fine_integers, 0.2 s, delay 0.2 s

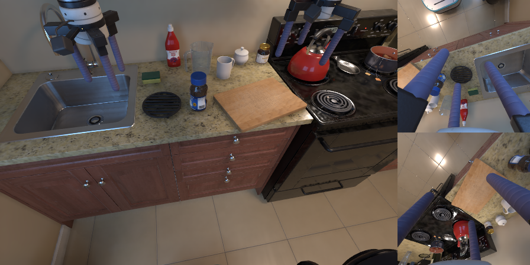R 597 -388 339, 3 3 -100, -1 100 3, 116. L 577 133 328, 0 0 -100, 8 100 0, 81. Camera 132 -15 596, 64 -11 -76, -17 -98 0
59725,-38761,33926,-145,31092,408,11600,57712,13307,32833,-1248,-31378,-32,8107

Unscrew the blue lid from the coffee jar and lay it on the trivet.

62894,-34066,28760,-946,29272,2296,11600,57755,13298,32781,-8463,-30229,-65,8100
